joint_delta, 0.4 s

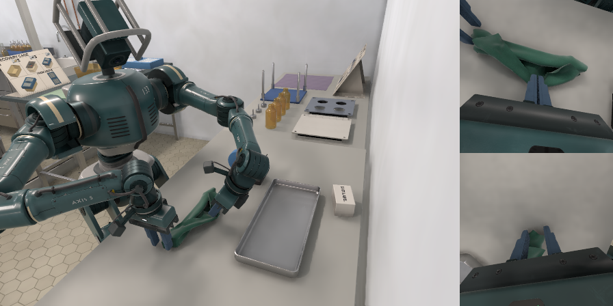R joints 77 50 -78 107 88 -90 -48, 438 -188 901, -2 12 -99, -96 -26 -1, 30. L joints 86 -2 -92 43 -61 102 -118, 472 -28 909, -54 -15 -83, -27 96 0, 2. Torso joints 352. Base. Camera 933 -485 1440, -57 67 -48, 77 63 -5

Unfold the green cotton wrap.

R495496494494497501498501 L500497500494500502497502
